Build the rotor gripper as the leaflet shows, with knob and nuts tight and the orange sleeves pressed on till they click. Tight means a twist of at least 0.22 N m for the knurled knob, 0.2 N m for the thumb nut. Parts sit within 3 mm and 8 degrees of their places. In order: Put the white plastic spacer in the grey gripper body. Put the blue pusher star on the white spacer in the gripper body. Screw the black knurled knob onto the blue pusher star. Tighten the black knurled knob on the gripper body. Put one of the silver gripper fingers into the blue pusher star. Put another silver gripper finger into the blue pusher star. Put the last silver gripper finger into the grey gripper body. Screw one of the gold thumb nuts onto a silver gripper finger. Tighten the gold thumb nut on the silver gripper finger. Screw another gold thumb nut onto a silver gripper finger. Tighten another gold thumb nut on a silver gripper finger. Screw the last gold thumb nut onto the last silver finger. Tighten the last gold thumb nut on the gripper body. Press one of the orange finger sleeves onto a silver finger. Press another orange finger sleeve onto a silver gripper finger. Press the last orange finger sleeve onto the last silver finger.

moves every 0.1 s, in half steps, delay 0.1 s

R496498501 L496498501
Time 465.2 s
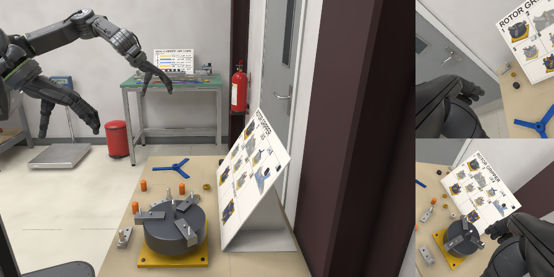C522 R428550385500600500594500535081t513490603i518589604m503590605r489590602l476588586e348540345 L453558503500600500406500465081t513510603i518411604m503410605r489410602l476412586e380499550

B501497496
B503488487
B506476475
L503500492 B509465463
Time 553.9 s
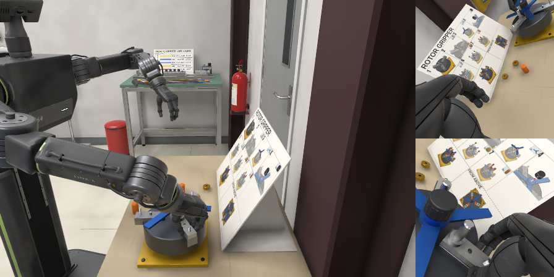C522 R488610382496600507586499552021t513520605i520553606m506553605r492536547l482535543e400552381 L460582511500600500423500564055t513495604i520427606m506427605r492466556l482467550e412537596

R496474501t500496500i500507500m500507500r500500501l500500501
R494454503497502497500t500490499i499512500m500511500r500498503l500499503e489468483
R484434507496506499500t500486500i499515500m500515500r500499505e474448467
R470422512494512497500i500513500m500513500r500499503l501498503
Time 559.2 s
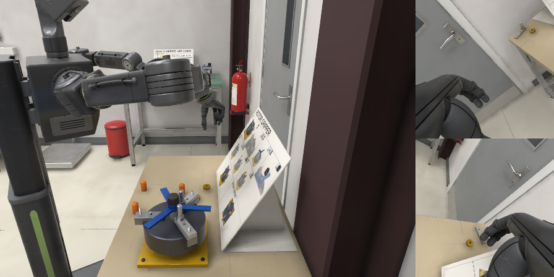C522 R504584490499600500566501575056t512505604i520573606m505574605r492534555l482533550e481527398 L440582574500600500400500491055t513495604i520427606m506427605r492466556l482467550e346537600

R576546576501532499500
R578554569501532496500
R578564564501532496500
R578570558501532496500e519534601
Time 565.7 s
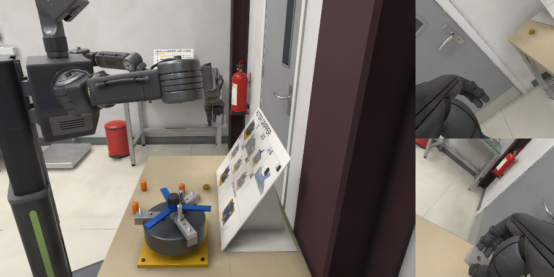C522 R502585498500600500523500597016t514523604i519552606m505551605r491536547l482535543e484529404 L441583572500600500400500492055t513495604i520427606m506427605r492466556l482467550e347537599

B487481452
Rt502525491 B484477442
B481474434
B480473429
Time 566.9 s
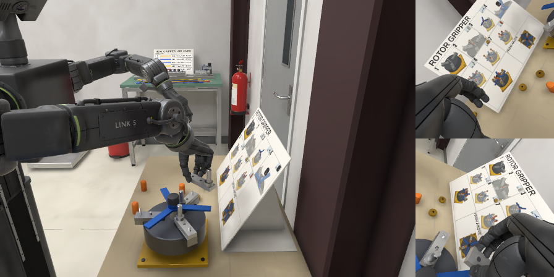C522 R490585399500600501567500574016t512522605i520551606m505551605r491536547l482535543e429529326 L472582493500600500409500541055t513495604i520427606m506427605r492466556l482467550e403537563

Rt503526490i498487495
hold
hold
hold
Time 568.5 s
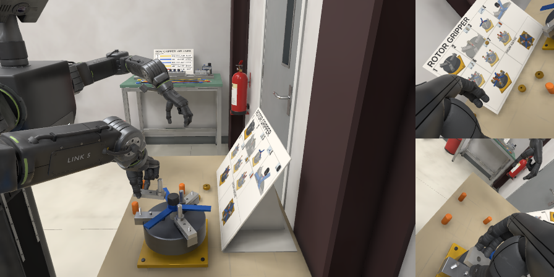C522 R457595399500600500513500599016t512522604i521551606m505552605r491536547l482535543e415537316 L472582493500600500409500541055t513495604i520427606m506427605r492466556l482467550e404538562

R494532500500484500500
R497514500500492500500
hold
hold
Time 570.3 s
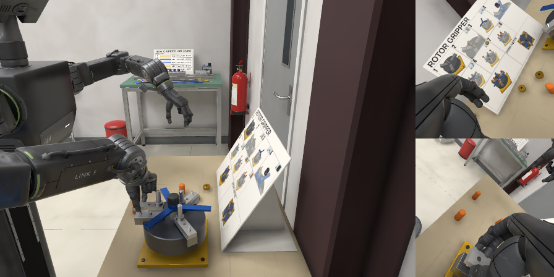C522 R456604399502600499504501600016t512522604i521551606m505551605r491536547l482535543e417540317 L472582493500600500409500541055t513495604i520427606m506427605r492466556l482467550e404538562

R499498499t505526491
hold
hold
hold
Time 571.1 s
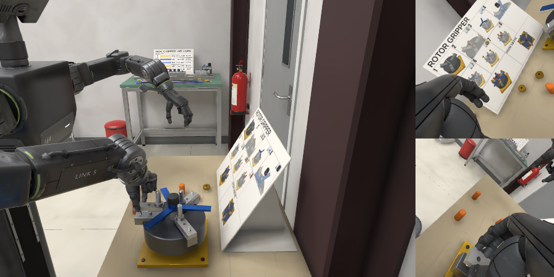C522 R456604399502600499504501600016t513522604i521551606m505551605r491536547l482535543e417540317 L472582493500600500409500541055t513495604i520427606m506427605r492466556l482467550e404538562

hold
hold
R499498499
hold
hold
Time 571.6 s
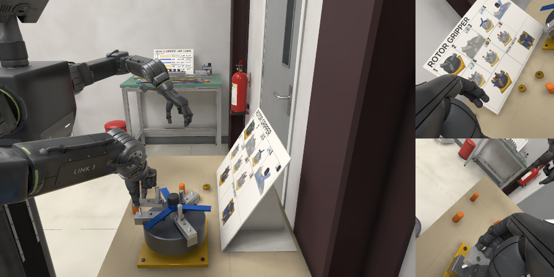C522 R456601399502600499504501600016t514522604i521551606m505551605r491536547l482535543e417539316 L472582493500600500409500541055t513495604i520427606m506427605r492466556l482467550e404538562

R497502500500496497500
R497506500500492494500
R499510501
R500510500501496496500
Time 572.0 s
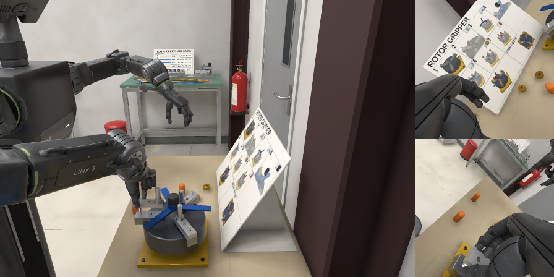C522 R456602399504600499501501600016t514522604i521551606m505551605r491536547l482535543e417540316 L472582493500600500409500541055t513495604i520427606m506427605r492466556l482467550e404538562

R499510499
R499508499
R497508500
R497506500t503526490
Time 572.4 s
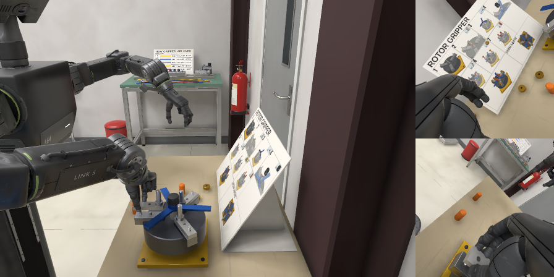C522 R456604399505600500500500600016t514522604i521551606m505551605r491536547l482535543e417540316 L472582493500600500409500541055t513495604i520427606m506427605r492466556l482467550e404538562

R497506500
R497506500
R497506500
R497508500
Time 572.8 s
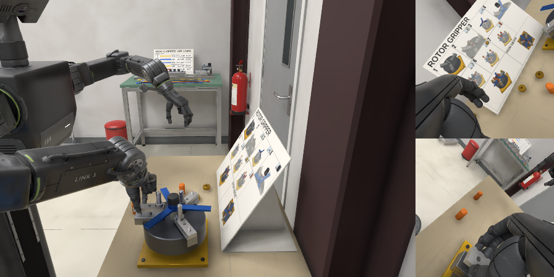C522 R456605399505600500500500600016t513522604i521551606m505551605r491536547l482535543e417541317 L472582493500600500409500541055t513495604i520427606m506427605r492466556l482467550e404538562

R497510500
R497512500
R499512499
R499512499
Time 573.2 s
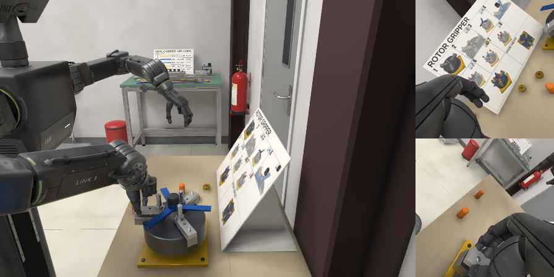C522 R456607399505600500500500600016t513522604i521551606m505551605r491536547l482535543e417542317 L472582493500600500409500541055t513495604i520427606m506427605r492466556l482467550e404538562

R497512500
hold
hold
hold
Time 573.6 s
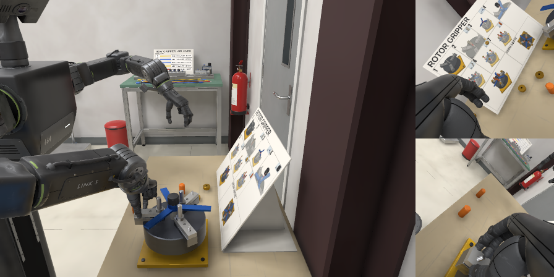C522 R456609399505600500500500600016t513522604i521551606m505551605r491536547l482535543e418542317 L472582493500600500409500541055t513495604i520427606m506427605r492466556l482467550e404538562

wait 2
R499502499t502517495i498491497m500493497
R499504499t500504499i499498499m500498499
Rt500499500i500501500m500501500
Rt500499500i500501500m500501500
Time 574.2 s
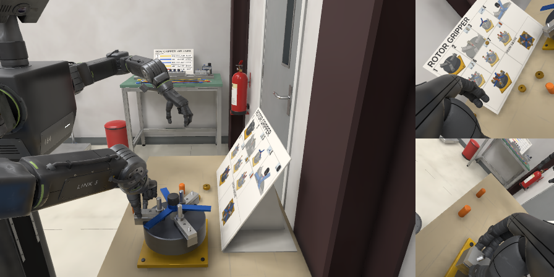C522 R456609399505600500500500600017t513521604i521551606m505552605r491536547l482535543e418543317 L472582493500600500409500541055t513495604i520427606m506427605r492466556l482467550e404538562

R499500499t500499500i500502500m500502500
R497492500t500498500i500502500m500502500
R497474500500500503500t500494500i500509500m500507500r500500501l500500501
R500456503499502504500t500490500i500514499m500512500r500498505l500498504
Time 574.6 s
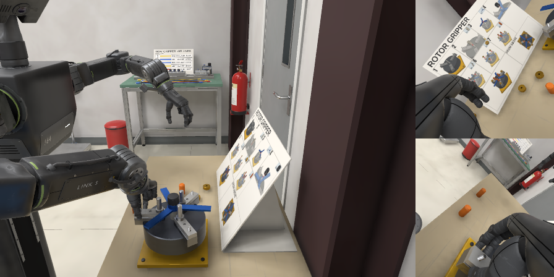C522 R456610399505600500500500600021t513520604i521553606m505554605r491536547l482535543e418543317 L472582493500600500409500541055t513495604i520427606m506427605r492466556l482467550e404538562

R504434513500508506500t500487500i499516499m500516500r500499503l500499503e506474506
R508426528500516506500i499512500m500513500r500499505l501499504e515466510
R517440561501520504500t500495500r500499504l501499503e546464531
R528464590501522504500i500502500e577466554
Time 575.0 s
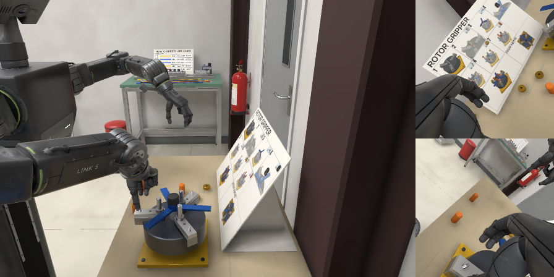C522 R457600401502600500505500600051t513507605i520571605m505570605r491535551l482534547e418539317 L472582493500600500409500541055t513495604i520427606m506427605r492466556l482467550e404538562

R540490605500522503500e596470577
R550506610501522501500r500500501l500500501e596480585
R560520603501522499500r500500501e590492594
R569530595503522497500e580500595
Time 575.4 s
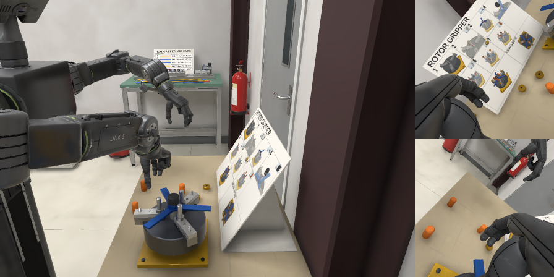C522 R463596418499600499518501598055t513505605i520573605m505573605r491534555l482533549e433533329 L472583493500600500409500541055t513495604i520427606m506427605r492466556l482467550e404538562

R575538586503522497500
R579546579501522499500
R579556574501522499500
R575566567500522497500
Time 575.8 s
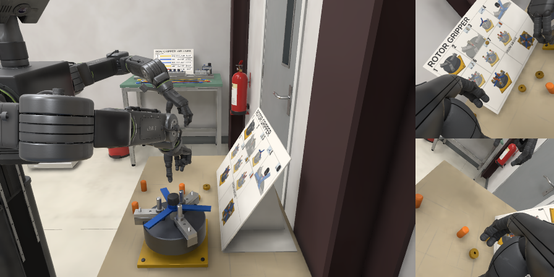C522 R476602434499600499531501595055t513505605i520573605m505573605r491534555l482533550e447534346 L472582493500600500409500541055t513495604i520427606m506427605r492466556l482467550e404538562

R564580555501524496500
R547588541501522496500
R528584523501518496500e515550544
R511568509500514497500e508540528
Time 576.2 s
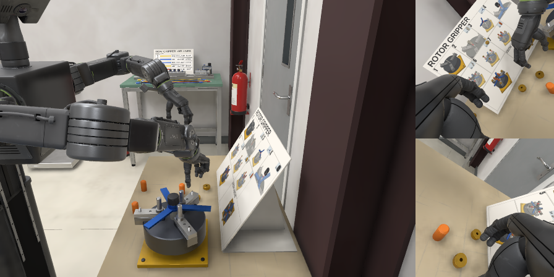C522 R488613444498600499542501591055t513505605i520573605m505573605r491534555l482533550e454542360 L472582494500600500409500541055t513495604i520427606m506427605r492466556l482467550e404538562

R503542500e504522516
R499520499501504499500e501514507
hold
hold
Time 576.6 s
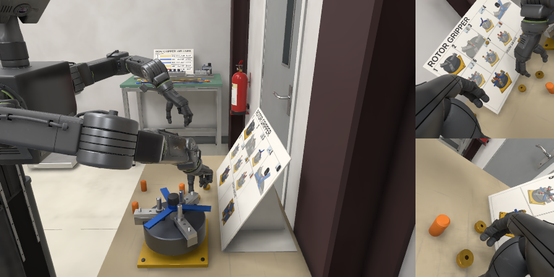C522 R490624446499600499549501587055t513505605i520573605m505573605r491534555l482533550e455547364 L472582494500600500409500541055t513495604i520427606m506427605r492466556l482467550e404538562

R497500497
R497502497t500502500i500498500m500497500
R494508503t500505500i500495500m500495500
R493516507m500495500
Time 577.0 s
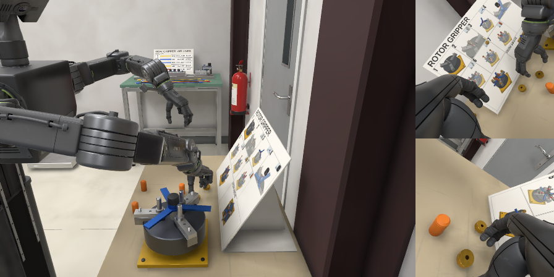C522 R490625446500600500549500587053t513506605i520572605m505572605r491534555l482533550e455548364 L472582494500600500409500541055t513495604i520427606m506427605r492466556l482467550e404538562

R491526508t500504500i500495500m500495500
R493532507t500504500i500495500m500495500
R494530503t500504500i500495500m500495500
R496524501t500504500i500495500m500495500
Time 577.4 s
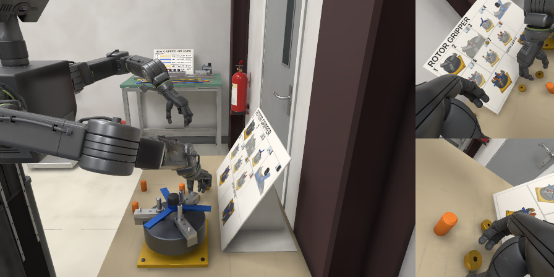C522 R489629448500600500549500587042t513511605i520566605m505566605r491534555l482533550e455551365 L472582494500600500409500541055t513495604i520427606m506427605r492466556l482467550e404538562

R497514500t500504500i500495500m500495500
Rt500504500i500494500m500495500
Rt500504500i500494500m500495500
R497498497t500505500i500494500m500495500
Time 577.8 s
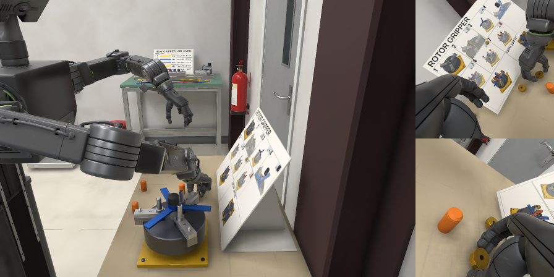C522 R489632448500600500549500587031t513516605i520559606m505560605r491534555l482533550e455553366 L472582494500600500409500541055t513495604i520427606m506427605r492466556l482467550e404538562

Rt500505500i500494500m500495500
Rt500505500i500494500m500495500
Rt500501500i500499500m500494500
Rt500505499i499497499m500498499
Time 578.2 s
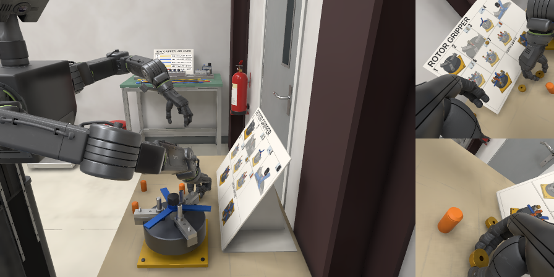C522 R489632448500600500549500587021t513519605i520553606m505554606r491534555l482533550e455553366 L472582494500600500409500541055t513495604i520427606m506427605r492466556l482467550e404538562

Rt501513497i499494498m500496498r500500498l500500499
Rt501516496i499493498m500496497l501500498
Rm500495497r500500497
Ri499491497m499493497l501500498
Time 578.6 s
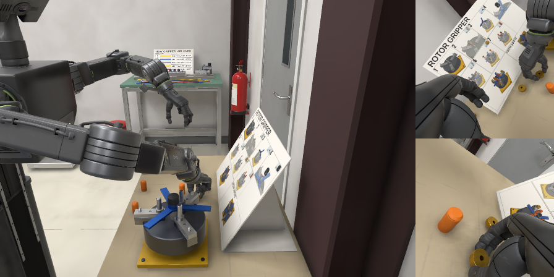C522 R489632448500600500549500587020t513521605i520553606m506553605r491534554l482533548e455553366 L472582494500600500409500541055t513495604i520427606m506427605r492466556l482467550e404538562

Rr500500498l501500498
Rr500500498l500500498
hold
Rt502515496i498492498r500500498l500500498
hold
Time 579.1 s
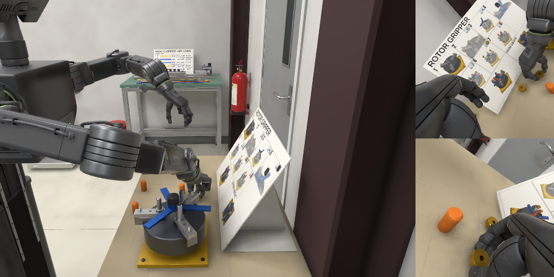C522 R489632448500600500549500587019t512521605i521552605m505553605r492534551l482533546e455553366 L472582494500600500409500541055t513495604i520427606m506427605r492466556l482467550e404538562

Rr500501498l500501498
hold
hold
R497478497500500497500r500501499l500501499
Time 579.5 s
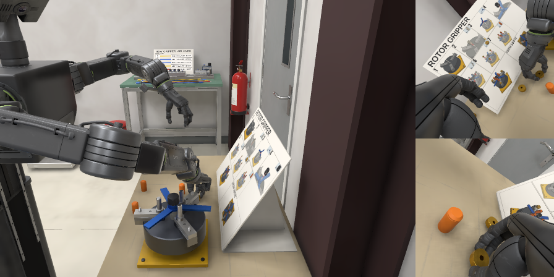C522 R489632448500600500549500587019t513521605i521553606m505553605r492534549l482534544e455553366 L472582494500600500409500541055t513495604i520427606m506427605r492466556l482467550e404538562

R496454493
R491426476e495452466
R485412453e490434446
R479404435t502515496i498491497r500501499
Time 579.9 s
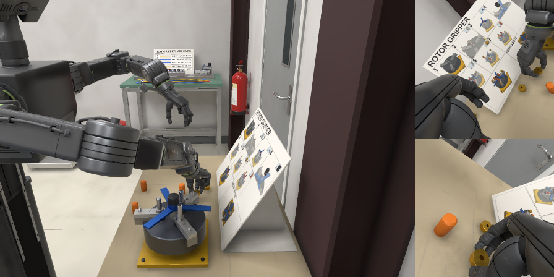C522 R489627448501600500549500587019t513521604i521553606m505553605r492535548l482535543e454549363 L472583494500600500409500541055t513495604i520427606m506427605r492466556l482467550e404538562

R473404423t502517495i498490496m500493497
R471404417t502519495i498489496m500492497
R471406415t502520494
R474408409
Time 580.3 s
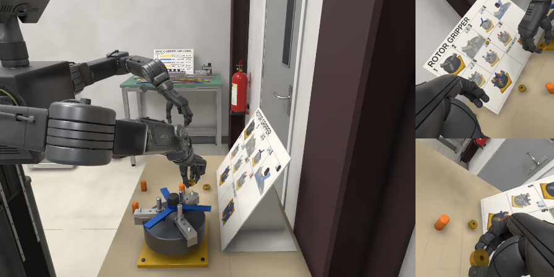C522 R485609435502600500550499587019t513521605i520552606m505553605r492536547l482535543e449537349 L472582493500600500409500541055t513495604i520427606m506427605r492466556l482467550e404538562

R478414405i498489496e434456419
R485422398
R492434391
R502450384
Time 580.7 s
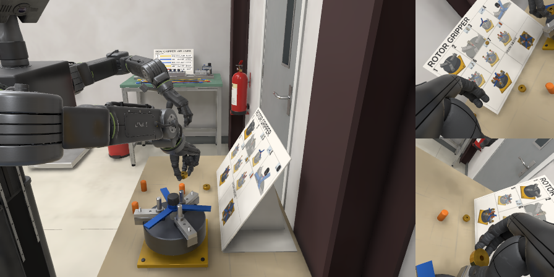C522 R482593418502600500550499587019t513521605i520552606m505553605r492536547l482535543e437530333 L472582493500600500409500541055t513495604i520427606m506427605r492466556l482467550e404538562

R511464379
R521486375
R526508377e450524462
R525540393
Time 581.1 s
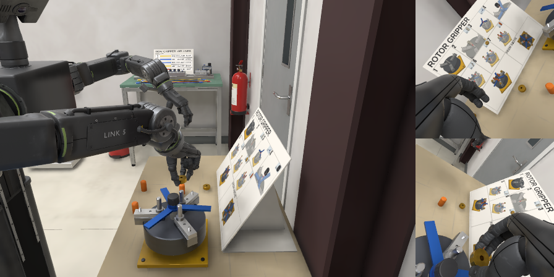C522 R483587400501600500549499587019t512521605i520552606m505553605r492536547l482535543e424532321 L472582493500600500409500541055t513495604i520427606m506427605r492466556l482467550e404538562

R521562416
R512570446
R505564473
R500540492
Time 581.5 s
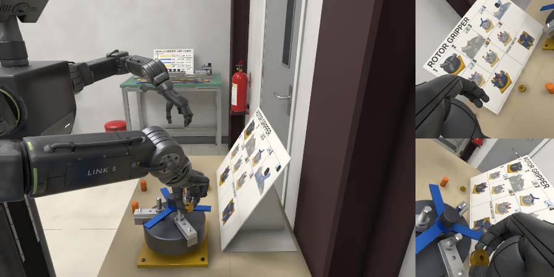C522 R488596381501600501549499587019t512521605i520552606m505553605r492536547l482535543e418537318 L472582493500600500409500541055t513495604i520427606m506427605r492466556l482467550e404538562

R499518499
hold
hold
hold
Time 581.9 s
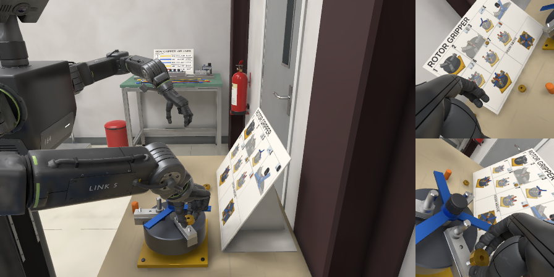C522 R488601380501600500549500587019t512521605i520552606m505553605r492536547l482535543e419539318 L472582493500600500409500541055t513495604i520427606m506427605r492466556l482467550e404538562

hold
R499498501
R499498504
hold
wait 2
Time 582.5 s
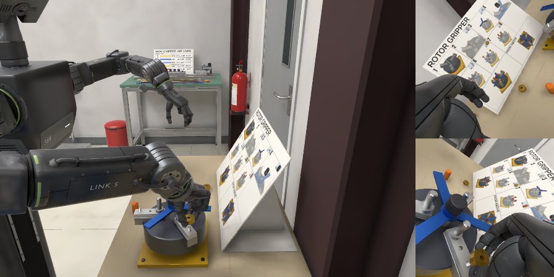C522 R488601380501600500549500587019t512521605i520552606m505553605r492536547l482535543e419539318 L472582493500600500409500541055t513495604i520427606m506427605r492466556l482467550e404538562

hold
R497500500
R497504500501500501500
R497508500
R499512501
R499512501
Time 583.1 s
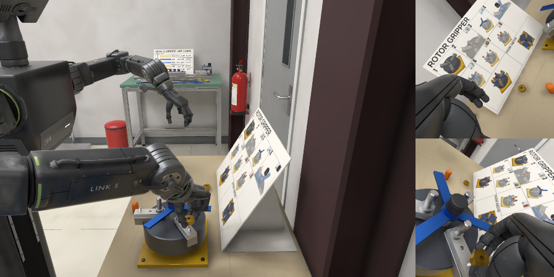C522 R488602380500600501549499587019t512521605i520552606m505553605r492536547l482535543e419540318 L472582493500600500409500541055t513495604i520427606m506427605r492466556l482467550e404538562

R497512500
R497512500
R497512500
hold
